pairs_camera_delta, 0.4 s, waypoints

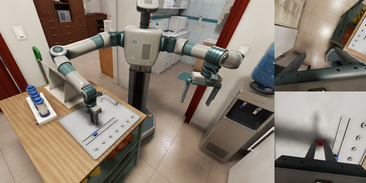R -297 210 872, -8 80 60, 81 40 -43, 31. L 317 55 689, -8 80 60, -99 -13 4, 128. Base. Camera 727, 8 -80 -60

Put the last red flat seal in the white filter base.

R: position x=+3 y=-24 z=-18 rotation rx=-0.2 ry=+0.4 rz=+0.3 grip=-8 | L: position x=+0 y=+0 z=+0 rotation rx=-0.1 ry=+0.0 rz=+0.0 | base forward=+0 left=+0 turn_left=+0.0
